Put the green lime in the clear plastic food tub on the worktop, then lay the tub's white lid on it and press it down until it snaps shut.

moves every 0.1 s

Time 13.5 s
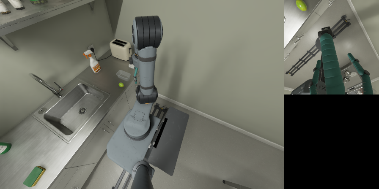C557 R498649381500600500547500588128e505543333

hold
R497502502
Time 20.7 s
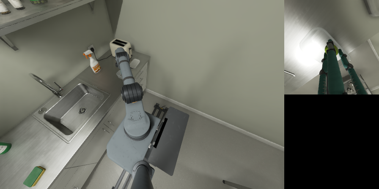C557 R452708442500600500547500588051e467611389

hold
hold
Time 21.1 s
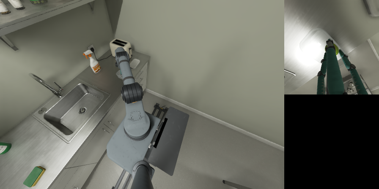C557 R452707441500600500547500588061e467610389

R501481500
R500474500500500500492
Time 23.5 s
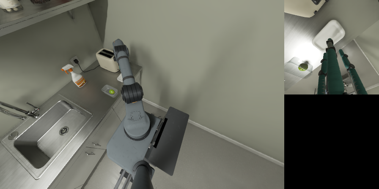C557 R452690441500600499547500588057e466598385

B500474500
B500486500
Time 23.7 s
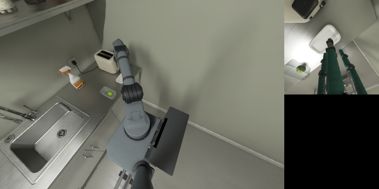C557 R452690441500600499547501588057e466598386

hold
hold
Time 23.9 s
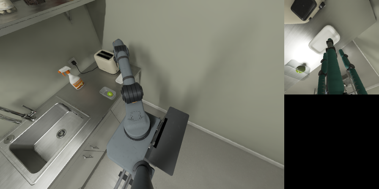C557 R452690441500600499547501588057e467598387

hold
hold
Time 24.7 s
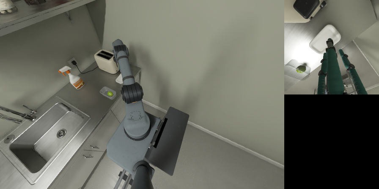C557 R450690440500600500547500588059e466598387

R483507487500499500540
R479511484500499500540
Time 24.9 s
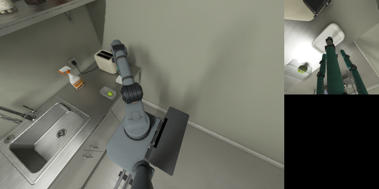C557 R448691438500600500546500589069e464596386

R480517484500498500540
R485521488500498500540
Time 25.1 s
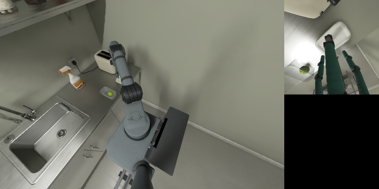C557 R443695435500600500545500589087e461596385

R491519493500499500540
R496514497500499500532
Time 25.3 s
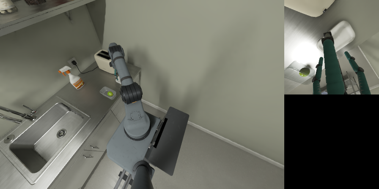C557 R441699433501600500544500590105e460597385

R499507499
hold
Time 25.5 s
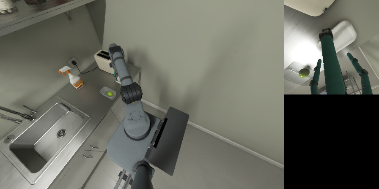C557 R441701433501600500544500590126e459599385

R500500500
R500501500
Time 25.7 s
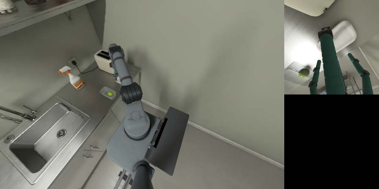C557 R441701433501600500544500590128e459599385

hold
hold
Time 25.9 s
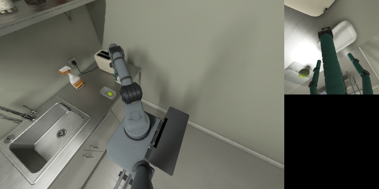C557 R441701433501600500544500590128e459599385

hold
R500505500500501501500
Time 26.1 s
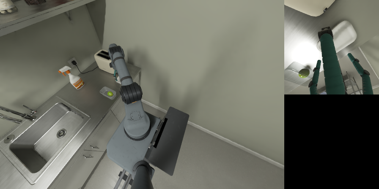C557 R441701433500600500544500590128e459599385

R499511500501502501500
R499518500501503500500
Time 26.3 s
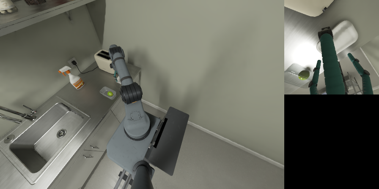C557 R441705433500600500546500589128e459600386

R499520499500502500500
R500518500
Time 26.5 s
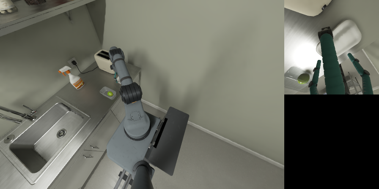C557 R441709433500600500547500588128e459603386

R500514501
R500511500
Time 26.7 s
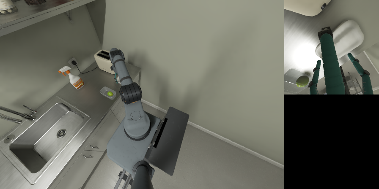C557 R440711433500600500547500588128e458606386

R500509500
R500505501
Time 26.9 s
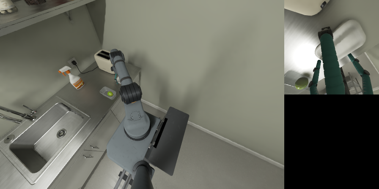C557 R440714433500600500547500588128e458608387

hold
hold
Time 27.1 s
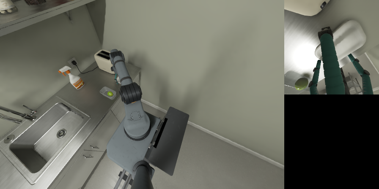C557 R440714433500600500547500588128e458608386

R500500499500501500500
hold
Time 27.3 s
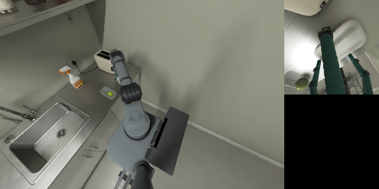C557 R440714433500600500548500588128e458608387

R500500500
R500500501500500500474
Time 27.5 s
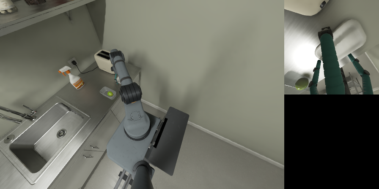C557 R440714433500600500548500588127e458608387

hold
hold
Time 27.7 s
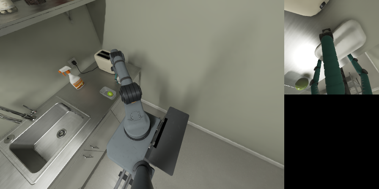C557 R440714433500600500548500588117e458608387

hold
hold
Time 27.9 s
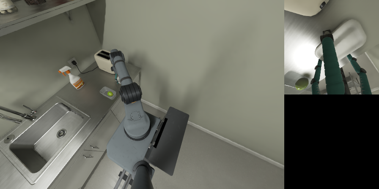C557 R440714433500600500548500588114e458608387

hold
hold
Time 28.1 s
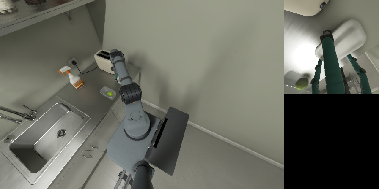C557 R440714433500600500548500588114e458608387

hold
hold
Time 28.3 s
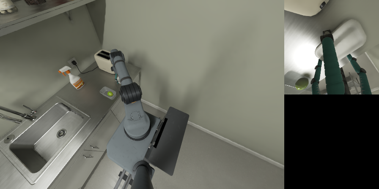C557 R440714433500600500548500588114e458608387

hold
R500499500
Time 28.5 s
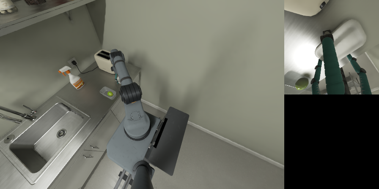C557 R440714433500600500548500588114e458608387

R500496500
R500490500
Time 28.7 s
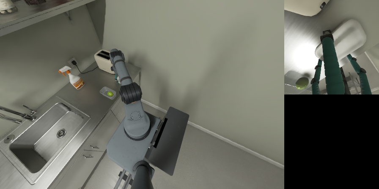C557 R440713433500600500548500588114e458607386

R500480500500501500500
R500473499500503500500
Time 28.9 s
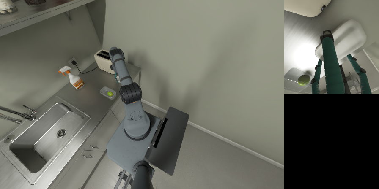C557 R440708433500600501549500587114e459604386

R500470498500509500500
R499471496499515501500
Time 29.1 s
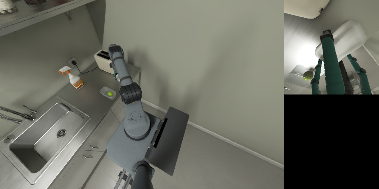C557 R440701432499600501556500583115e459598385

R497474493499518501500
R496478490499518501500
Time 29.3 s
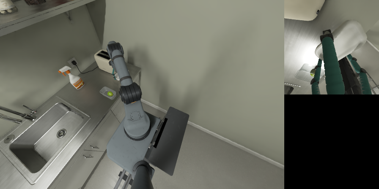C557 R440697431498600500565501576115e459593384

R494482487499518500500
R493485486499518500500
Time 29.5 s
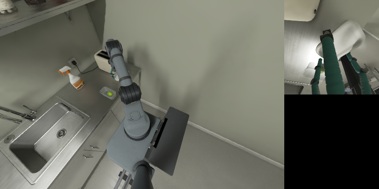C557 R438692428498600500577501564115e459588382

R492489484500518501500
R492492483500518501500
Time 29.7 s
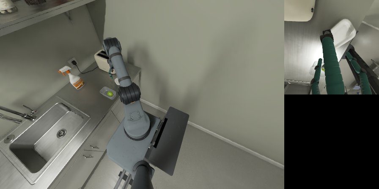C557 R437690424497600501585502553115e458584379

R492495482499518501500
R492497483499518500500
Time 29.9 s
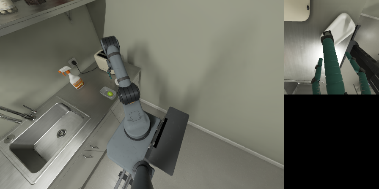C557 R435689420497600501592503540106e456580377

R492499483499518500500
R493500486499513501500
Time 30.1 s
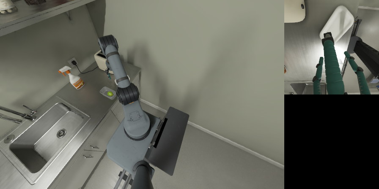C557 R434689417497600501595503530102e455578375

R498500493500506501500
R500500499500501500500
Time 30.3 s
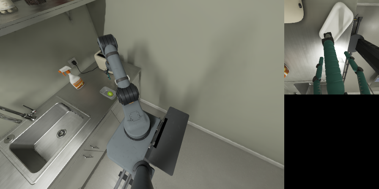C557 R433689416496600501597503525102e455577374

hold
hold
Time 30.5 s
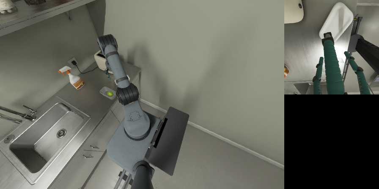C557 R433689416496600501597503525102e454577374

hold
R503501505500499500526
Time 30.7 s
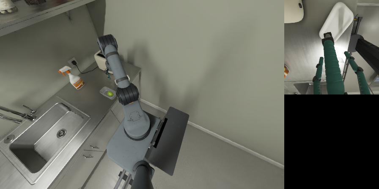C557 R433689416496600501597503526102e454577374

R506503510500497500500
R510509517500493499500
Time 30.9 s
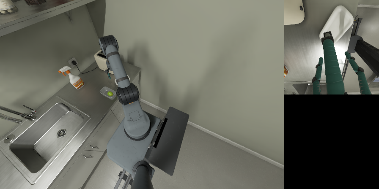C557 R434690419497600501596503529109e455578376

R512514521500490498500
R511520519500489498500
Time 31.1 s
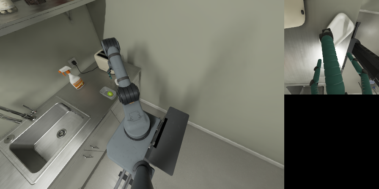C557 R437693423498600500593501536125e456583379

R508524514500490498500
R505521508500493499500
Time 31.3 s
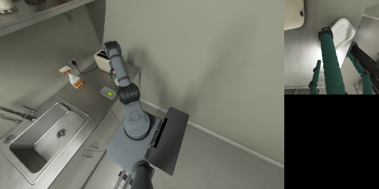C557 R438699426500600499590500543128e456589381

R502514503501495500500
R500507501501498500500
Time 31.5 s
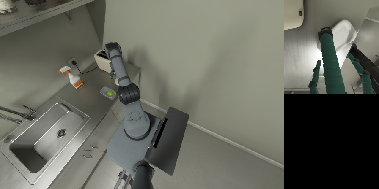C557 R439701426500600500589500546128e457592382

hold
R500500500
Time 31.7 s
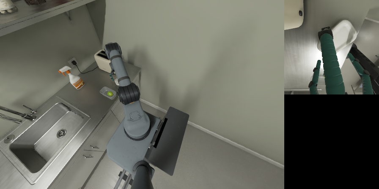C557 R439701426500600500589500546128e456592383

hold
hold
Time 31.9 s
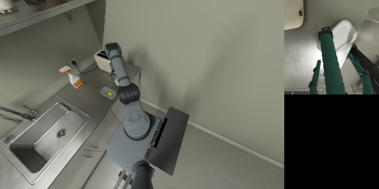C557 R439701426500600500589500545128e456592382

R500506500
R500512500
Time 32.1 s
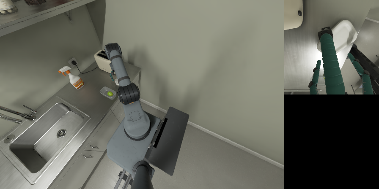C557 R439703426500600500589500545128e456593383

R500518500
R500520500
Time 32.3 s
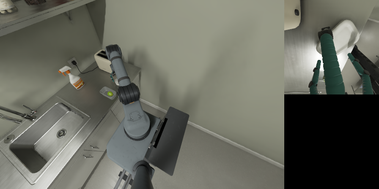C557 R439707426500600500589500545128e456596383

R500518499
R500513500
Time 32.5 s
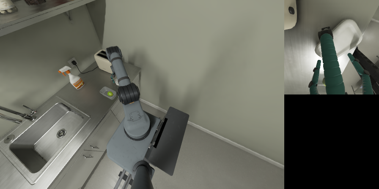C557 R439711426500600500589500545128e456599384

R499511501
R500509500
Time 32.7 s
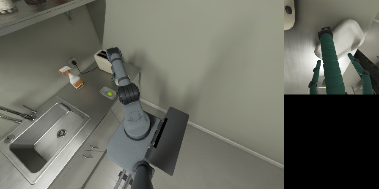C557 R439713426500600500589500545128e455601385

R500505500
R500502500
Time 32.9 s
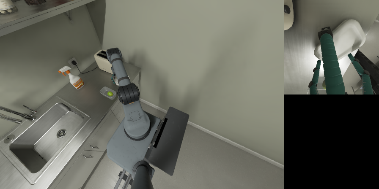C557 R439714426500600500589500545128e455602385

hold
hold
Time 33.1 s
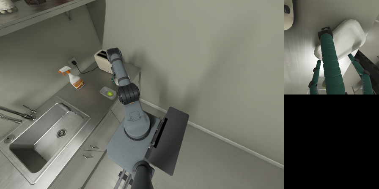C557 R439714426500600500589500545128e455602385

R500500500500500500474
hold
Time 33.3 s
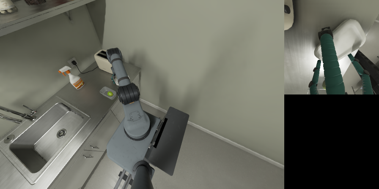C557 R439714426500600500589500545125e455602385

hold
hold
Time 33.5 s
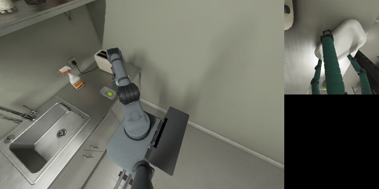C557 R439714426500600500589500545114e455602385

hold
hold
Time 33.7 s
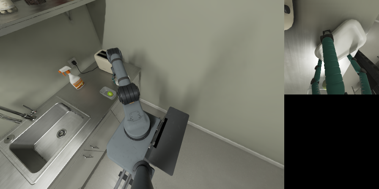C557 R439714426500600500589500545114e455602385

hold
hold
